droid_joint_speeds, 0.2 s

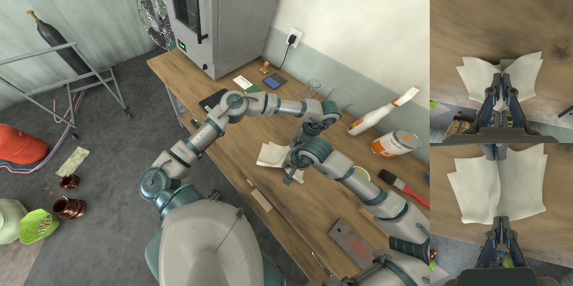R joints 103 30 -87 114 -89 91 -103, 441 -57 985, 15 3 -99, 15 -99 0, 2. L joints 107 3 -100 63 -71 90 66, 555 -37 982, -7 -1 -100, 14 -99 0, 3. Torso joints 305. Base. Camera 84 42 1588, 34 31 -89, 66 -75 0

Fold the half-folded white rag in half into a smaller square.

[0.29, 0.10, 0.15, -0.10, 0.29, 0.37, -0.21, 1.00, 0.17, -0.21, 0.21, -0.37, 0.15, 0.16, -0.09, 0.95, 0.000, 0.000, 0.000, 0.00]
